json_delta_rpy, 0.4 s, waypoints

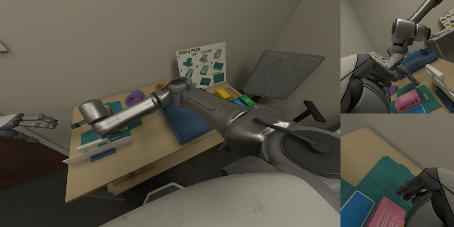R 583 168 64, 0 0 -100, 100 10 1, 104, tips 9 -10 133, 25 112 135, 6 113 136, -11 113 132. L 547 401 151, -12 -50 -86, -10 86 -49, 104, tips 9 10 133, 25 -112 135, 6 -112 136, -11 -113 131. Base. Camera 127 -23 587, 59 -23 -78, -36 -93 0

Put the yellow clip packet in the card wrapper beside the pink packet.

{"right": {"position": {"x": -1.3, "y": -95.8, "z": 54.7}, "rotation": {"roll": -0.2, "pitch": 0.4, "yaw": -0.5}, "thumb": {"thumb_x": -0.2, "thumb_y": -0.6, "thumb_z": -0.3}, "index": {"index_x": -0.1, "index_y": -0.2, "index_z": 0.2}, "middle": {"middle_x": -0.1, "middle_y": 0.2, "middle_z": 0.0}, "ring": {"ring_x": 0.4, "ring_y": -0.4, "ring_z": -0.1}}, "left": {"position": {"x": 0.4, "y": -1.2, "z": 0.9}, "rotation": {"roll": -0.1, "pitch": 0.1, "yaw": 0.0}, "thumb": {"thumb_x": 0.5, "thumb_y": -0.5, "thumb_z": 0.5}, "index": {"index_x": 0.1, "index_y": -0.1, "index_z": 0.0}, "middle": {"middle_x": 0.0, "middle_y": 0.3, "middle_z": -0.7}, "ring": {"ring_x": 0.0, "ring_y": 0.1, "ring_z": 0.0}}, "base": {"forward": 0.0, "left": 0.1, "turn_left": 0.0}}
